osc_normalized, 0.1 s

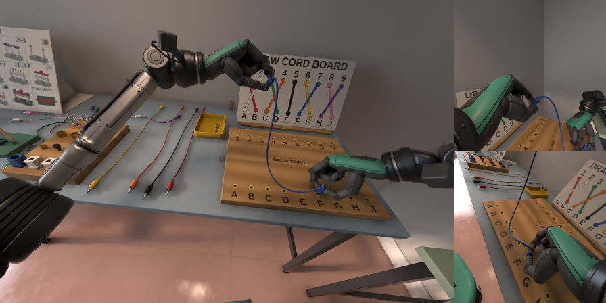R 376 -307 840, -9 30 -95, 92 40 4, 2, tips 17 33 107, 19 56 110, 6 45 63, -10 43 56, -22 42 51. L 538 -175 1052, -36 -81 -47, -46 59 -66, 1, tips 16 -35 124, 16 -58 125, 7 -45 62, -10 -42 56, -22 -41 51. Base. Camera 215 -18 1164, 71 -18 -69, -19 -98 6

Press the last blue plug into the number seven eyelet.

[0.000, 0.000, -0.003, 0.000, 0.000, 0.000, 1.00, 0.000, 0.000, 0.000, 0.000, 0.000, 0.000, 0.000, 0.000, 0.000, 0.000, 0.000, 0.000, 0.000, 0.000, 0.000, 0.000, 0.000, 0.000, 0.000, 0.000, 0.000, 0.99, 0.000, 0.000, 0.000, 0.000, 0.000, 0.000, 0.000, 0.000, 0.000, 0.000, 0.000, 0.000, 0.000, 0.000, 0.000, 0.000, 0.000, 0.000]
